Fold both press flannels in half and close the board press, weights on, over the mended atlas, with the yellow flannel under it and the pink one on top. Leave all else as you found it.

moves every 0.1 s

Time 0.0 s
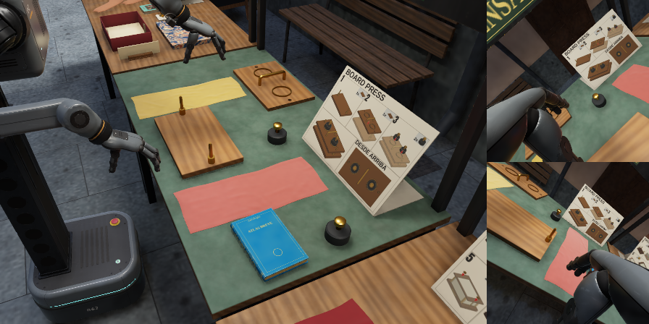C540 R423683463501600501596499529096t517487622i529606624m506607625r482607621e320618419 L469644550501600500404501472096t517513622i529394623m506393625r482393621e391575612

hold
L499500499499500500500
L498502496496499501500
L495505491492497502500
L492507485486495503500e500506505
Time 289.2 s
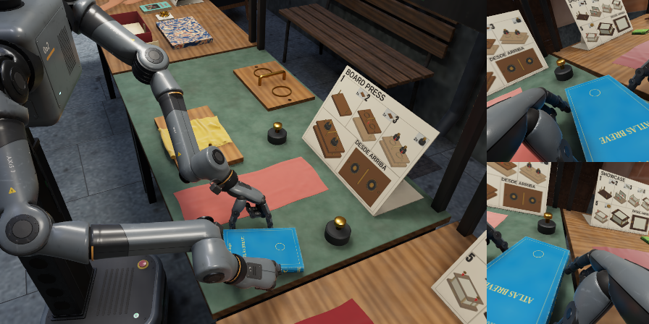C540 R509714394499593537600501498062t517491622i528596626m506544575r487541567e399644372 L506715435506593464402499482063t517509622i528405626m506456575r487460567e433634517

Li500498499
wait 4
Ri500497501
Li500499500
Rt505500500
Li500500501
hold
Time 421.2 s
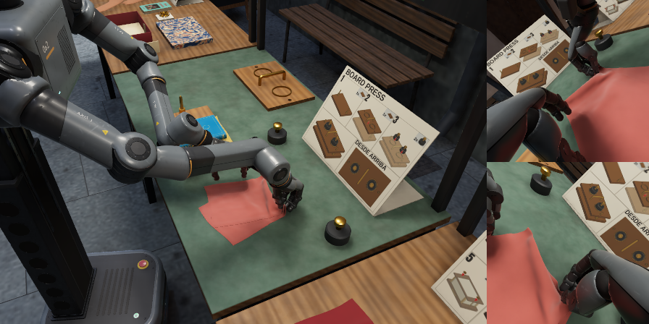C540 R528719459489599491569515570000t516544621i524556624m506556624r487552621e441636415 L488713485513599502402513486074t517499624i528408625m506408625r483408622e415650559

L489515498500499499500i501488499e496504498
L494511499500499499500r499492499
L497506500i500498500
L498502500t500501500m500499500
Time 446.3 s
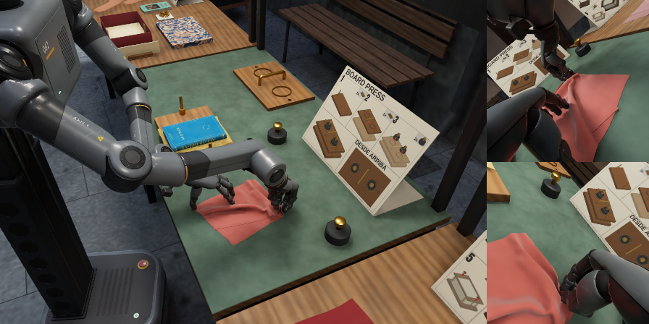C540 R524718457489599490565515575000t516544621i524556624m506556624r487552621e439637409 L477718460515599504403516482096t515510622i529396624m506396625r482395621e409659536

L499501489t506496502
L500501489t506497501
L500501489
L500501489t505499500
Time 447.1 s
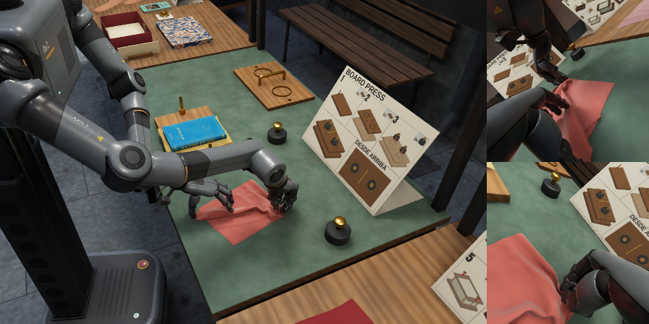C540 R524718457489599490565515575000t516544621i524556624m506556624r487552621e439637409 L476718452515599504403515482095t519507623i529396624m506396625r482395621e409658528

L500501494
L500501496t503500500
hold
L500501498t502500499
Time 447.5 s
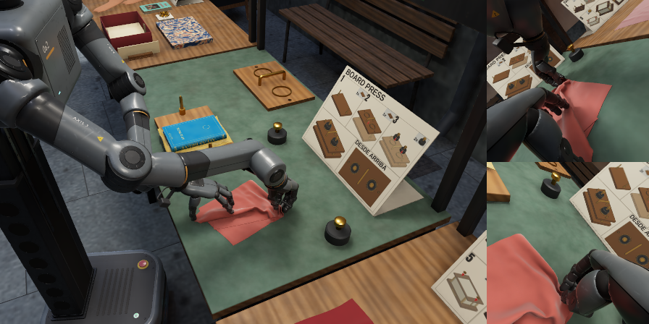C540 R524718457489599490565515575000t516544621i524556624m506556624r487552621e439637409 L476718451515599504403516482095t519507623i529396624m506396625r482395621e410658527

Lt502500500
hold
hold
Lt501499500
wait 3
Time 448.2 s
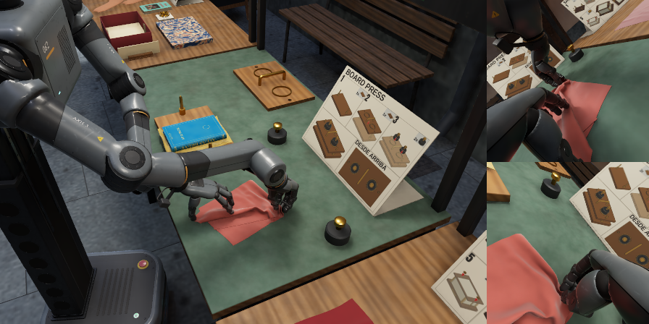C540 R524718457489599490565515575000t516544621i524556624m506556624r487552621e439637409 L476718451515599503403516482095t518507622i529396624m506396625r482395621e409658527

Lt501499501
hold
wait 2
Lt500500499
hold
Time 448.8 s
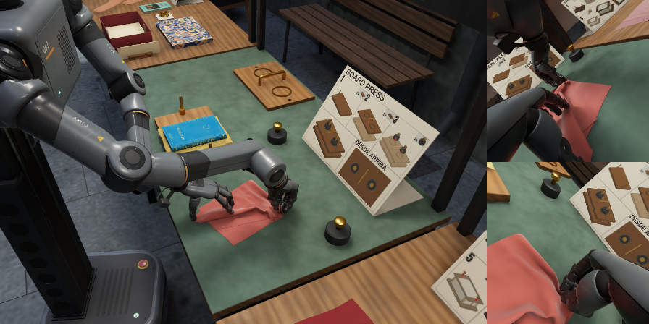C540 R524718457489599490565515575000t516544621i524556624m506556624r487552621e439637409 L476718451515599503403516482094t518506623i529396624m506396625r482395621e409658527

hold
hold
hold
hold
Lt501499501
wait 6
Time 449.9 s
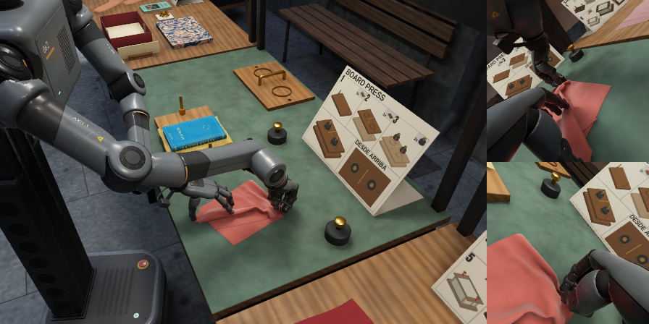C540 R524718457489599490565515575000t516544621i524556624m506556624r487552621e439637409 L476718451515599503403516482094t517507623i529396624m506396625r482395621e409658526

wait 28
Lt501500500
Lt501500500
Lt500499500
Lt500499500
hold
L500499500500500500500
L500498500
L500495500t500501500
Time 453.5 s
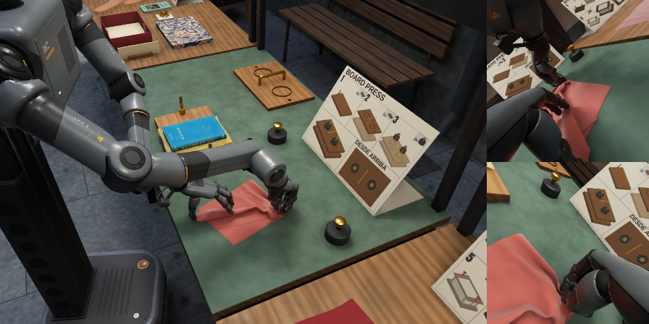C540 R524718457489599490565515575000t516544621i524556624m506556624r487552621e439637409 L476718451515599503403515482094t517506623i529396624m506396625r482395621e409658527

L500491500t500504500
L502488502t500503501i500502501m500502500r500502500
L505486505
L510487509500499501500t500495501i499507501m500504500r500504500
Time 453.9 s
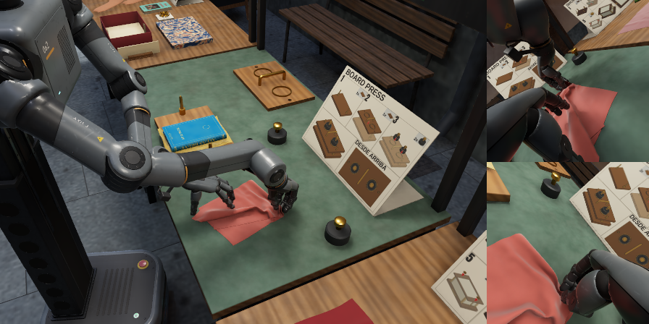C540 R524718457489599490565515575000t516544621i524556624m506556624r487552621e439637409 L478712452515599503403516482096t517509623i529397625m506397625r482397621e410658528

L514489513m500504500r500504500
L516492515500499502500m500509500r500504500
L516494515i500503499m500504499r500505500
L517495516499499502500t500494500i499508500m500507500r501509500
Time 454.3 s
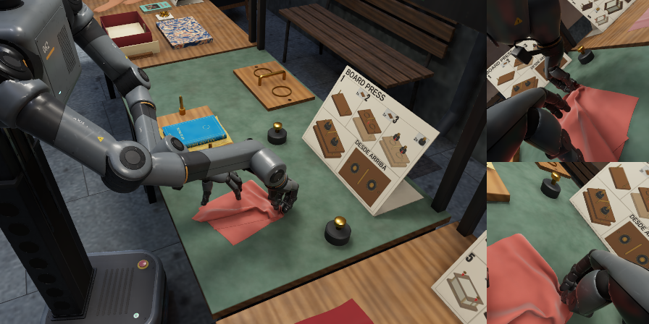C540 R524718457489599490565515575000t516544621i524556624m506556624r487552621e439637409 L484709458513599503403513480083t517504624i528405625m506404624r483403621e412656532

L517496516t500493500i500504500m500505500r501510500
L517498517499499502500t499502499i500505500m500510500r501511500e508495510
L518499517500499502500t499510498i500504500m500505500r500505500
L517499517500499502500i499509500m500505500r500505500
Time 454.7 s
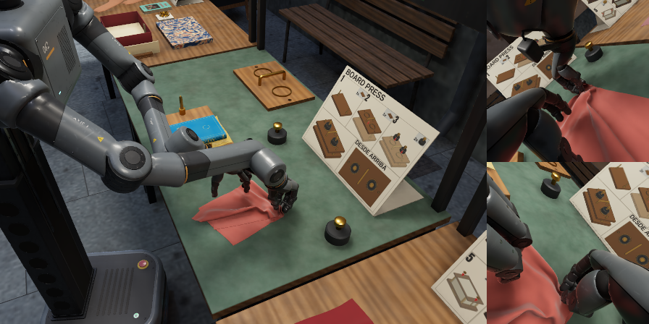C540 R524718457489599490565515575000t516544621i524556624m506556624r487552621e439637409 L492708465509600503403510479078t516506624i527412625m506413625r484414621e415655536

L516500517499499502500i500504500m500505500r500505500
L516501517499499502500i499507500m500505500
L517501517499498503500m500505500r500505500
L517501517i499509500m500505500r500505500
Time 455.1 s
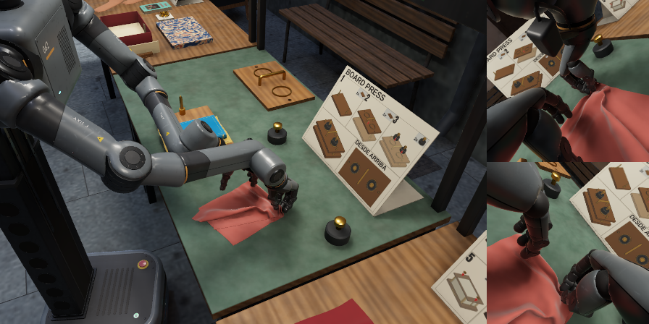C540 R524718457489599490565515575000t516544621i524556624m506556624r487552621e439637409 L499709473505600501403505477074t516509623i527419625m506418625r484419621e417653538

L516502517500498502500i500505500m500505500r500505500
L515504517500498503500i500505500m500505500r500505500
L516505517499498502500i499506500m500505500r500505500
L514507514499499501500m500505500r500505500
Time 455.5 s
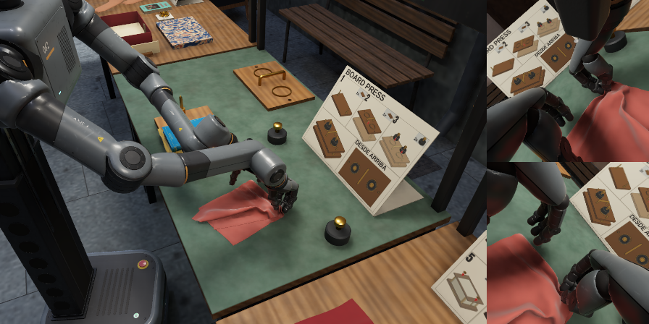C540 R524718457489599490565515575000t516544621i524556624m506556624r487552621e439637409 L505710479502600501403502474068t516509623i526426625m506424625r485425621e419651539

L511511509500500501500m500505500r500504500
L507513504t501492501i500503499m500501499r500503500
L503513501t501479503i499509498m500503499
L501510500t500494500i500500499m500501500
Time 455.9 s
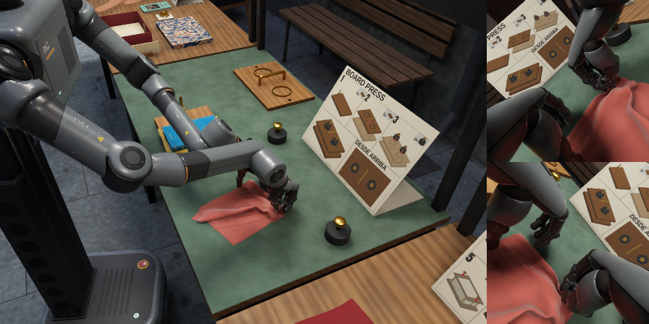C540 R524718457489599490565515575000t516544621i524556624m506556624r487552621e439637409 L508716482501600501403501474050t517497625i525434624m506428624r485429621e420651538

L500507500t500495499i500498500
L500504500t500496499
Lt500491499i500498501
Lt500488500
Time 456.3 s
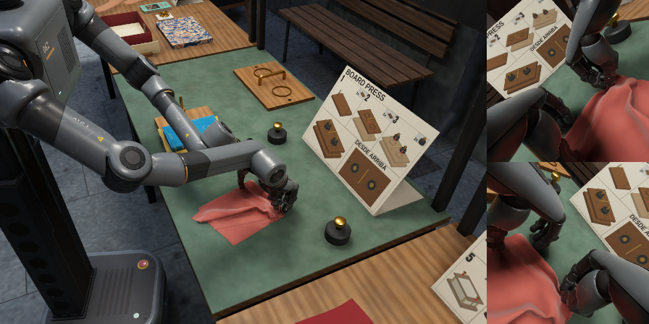C540 R524718457489599490565515575000t516544621i524556624m506556624r487552621e439637409 L508718482501600501403501474045t517491624i526430625m506429624r485429621e420651537

Lt500487500
Lt500491499i500504499m500502499
Lt501480496i499511497m500506498
Lt500501500i501493500m500494500r499494500
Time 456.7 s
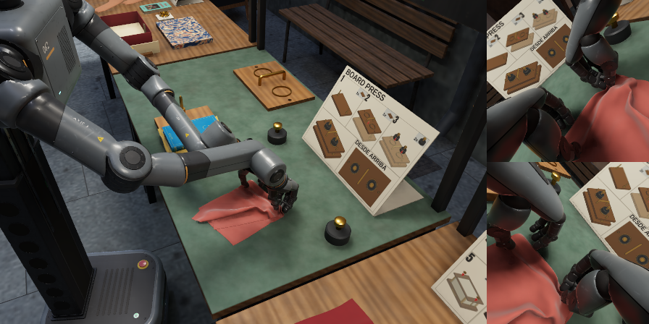C540 R524718457489599490565515575000t516544621i524556624m506556624r487552621e439637409 L508718482501600501403501474024t517474622i525436623m506432623r485429621e420651537

L500499500
L500498500t499509502i501490502m500493502r500496500e502498503
L500498500t500508500i501493500m500494500r500495500e502498503
L500498500t500505500m500496500e501499501
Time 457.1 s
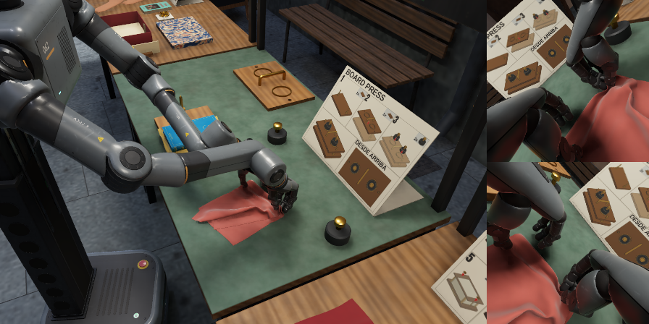C540 R524718457489599490565515575000t516544621i524556624m506556624r487552621e439637409 L508717482501600501403501474045t517484623i526423625m506422625r485422621e420651538

hold
hold
Lt500496500i500504500m500504500r500504500
Lt500493500i500503500m500501500
Lt500498500i500501500r500501500
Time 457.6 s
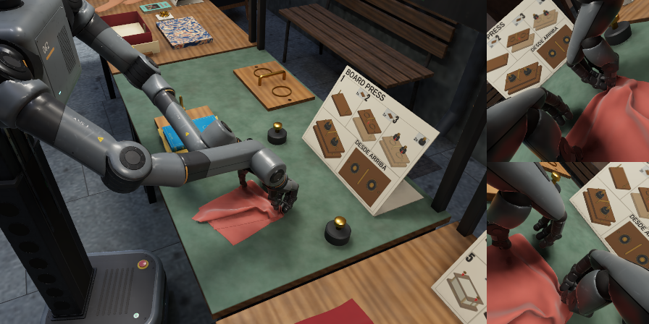C540 R524718457489599490565515575000t516544621i524556624m506556624r487552621e439637409 L508717482501600501403501474044t517483624i526423624m506423624r485423621e420650538

Lt500497500i500501500m500501500r500501500
Lt501489498i500506499m500504499r500505500
L500501500t500498500i500503500m500503500r500504500
Lt500498500i500504500m500504500r500505500
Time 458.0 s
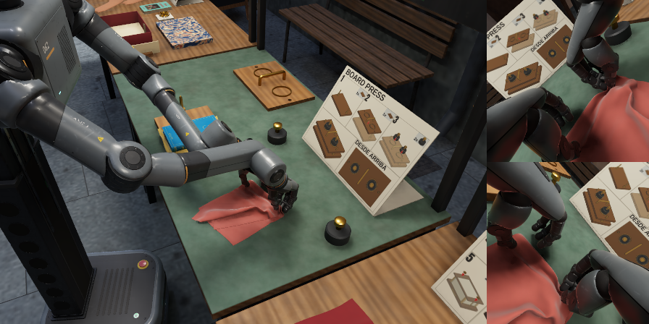C540 R524718457489599490565515575000t516544621i524556624m506556624r487552621e439637409 L509717482501600501403501474033t517475623i526427624m506425624r485427621e420650538

L500501500i500502501m500504501
L500501500t500497500i500501500m500501500
Lt501484497i499508499m500503499
Lt500501500i500501500m500501500
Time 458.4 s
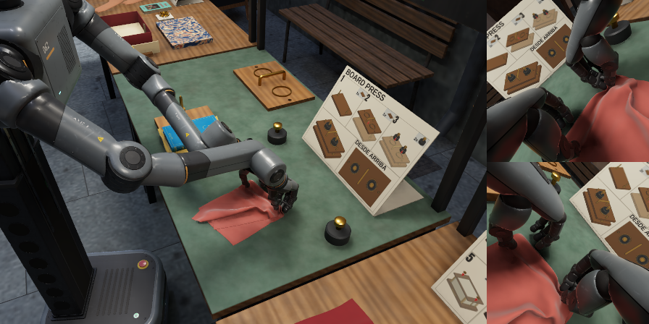C540 R524718457489599490565515575000t516544621i524556624m506556624r487552621e439637409 L509717482501600501403501474028t517473623i526430624m506428624r485429621e420651537

Lt500504501
hold
hold
Lm500501500
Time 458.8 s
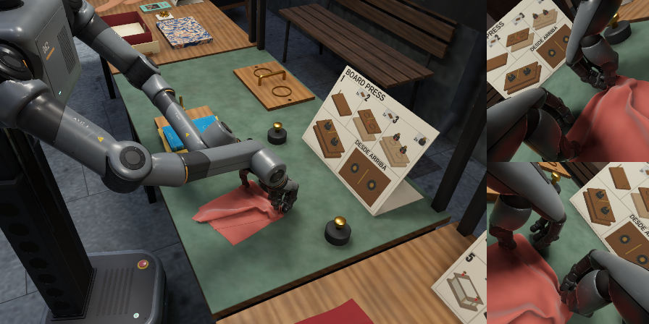C540 R524718457489599490565515575000t516544621i524556624m506556624r487552621e439637409 L509717482501600501403501474031t517477624i526430625m506429625r485429621e420651537

L499502500500500499500
L500504500500499498500
L500505501
L500505500
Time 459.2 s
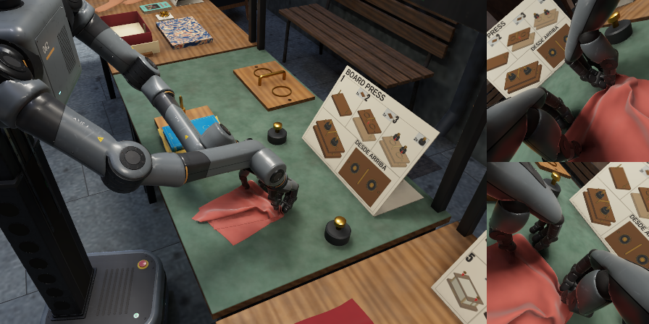C540 R524718457489599490565515575000t516544621i524556624m506556624r487552621e439637409 L509719482503600501404503473031t517477624i526430625m506430625r485429621e420651537

L500505500
L500504500
hold
hold
L500503501
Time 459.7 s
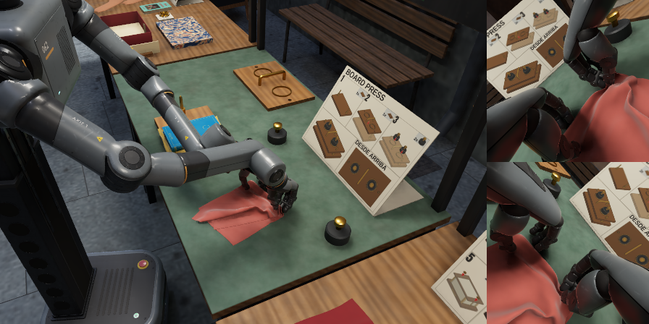C540 R524718457489599490565515575000t516544621i524556624m506556624r487552621e439637409 L509719481503600501404503474031t517477624i526430625m506430625r485429621e420651536

L500502501
hold
L499501501
hold
hold
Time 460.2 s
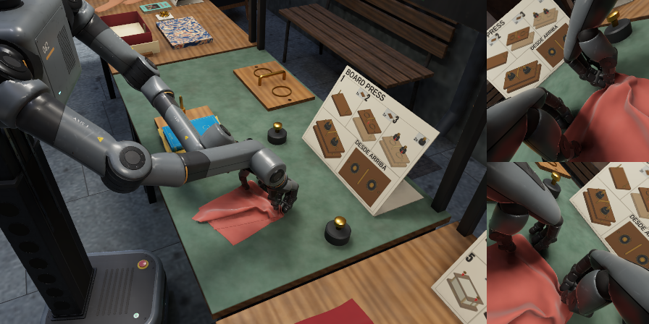C540 R524718457489599490565515575000t516544621i524556624m506556624r487552621e439637409 L508719482503600501404503474031t517477624i526430625m506430625r485429621e420651537

Lt500501500
L500502500500501500500
Lt500499500i500501500m500501500r500502500
Lt500496500r501506500
L500501501501500500500t501491498i500505499m500502499
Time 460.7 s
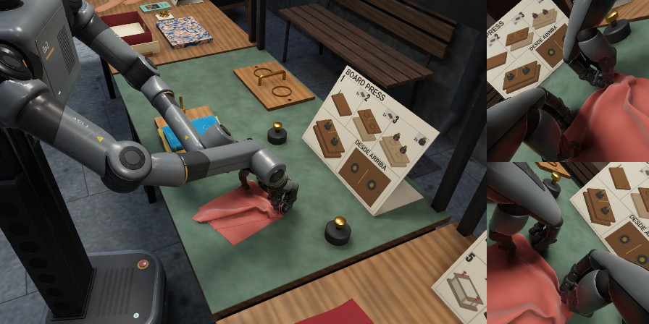C540 R524718457489599490565515575000t516544621i524556624m506556624r487552621e439637409 L508719481503600500403503474030t517476624i526430625m506430624r485431621e420651537

Lt501485497i499507499m500504499
Li499507499r500502500
Lt501486496i499508498m500505499r500502500
L500500500t501492498m500504500r500503500
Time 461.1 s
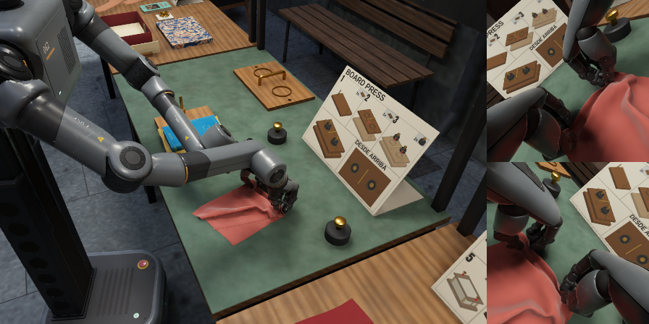C540 R524718457489599490565515575000t516544621i524556624m506556624r487552621e439637409 L509720482503600501403503474009t518461621i525438623m506434623r486436621e420651537

L500501500t500498500i500502500r500503500
Lt499505502i500498501r500503500
L500501500t499507502r500503500
L500501500t499506502i500498501r500503500
Lt499506502m500500501
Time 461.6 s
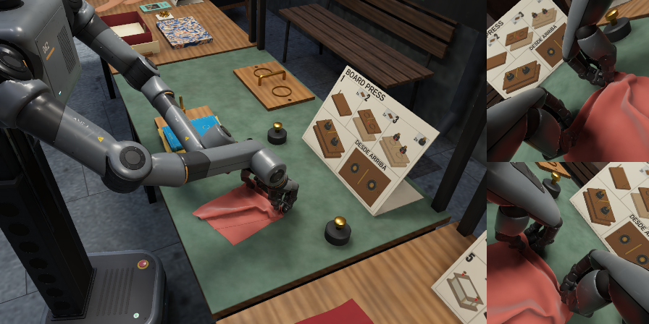C540 R524718457489599490565515575000t516544621i524556624m506556624r487552621e439637409 L509720482503600501403503474006t518461621i525439623m506437624r486440621e420651536

L499502500t499506502i500498501
hold
Rr500499500 L499502500
Lt500506502r500499500
Lr500498500
Lt500506502r500496500
L499501500t500505502m500501500r500498500
Lt500504501r500502500
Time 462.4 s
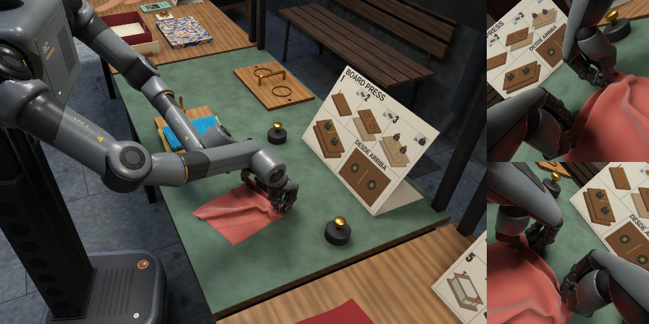C540 R524718457489599490565515575000t516544621i524556624m506556624r487551621e439637409 L509720482503600501403503475011t517464622i525437624m506437625r486438621e420651536

L500502500t500495499i500504499m500503499r500504500
Lt501488496i499508498m500504498
Lt502486495i499509497m500505498
L500501501t502482492i499511496m500506498r500502500
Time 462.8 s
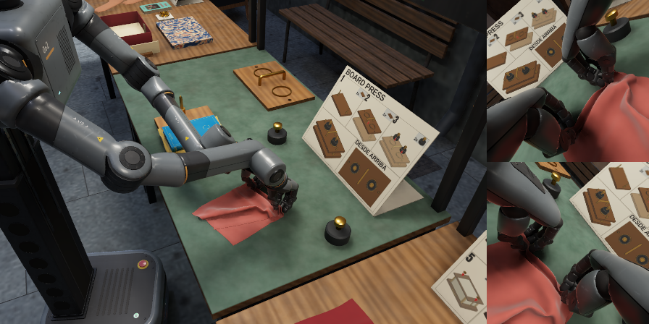C540 R524718457489599490565515575000t516544621i524556624m506556624r487551621e439637409 L509720482503600501403503474000t518457620i525442623m506441623r486442621e420651536

Lt502486494i499509497
Lt502488495
L500501500t502489496r500501500
L500502500t502491497i499508498m500502500r500502500
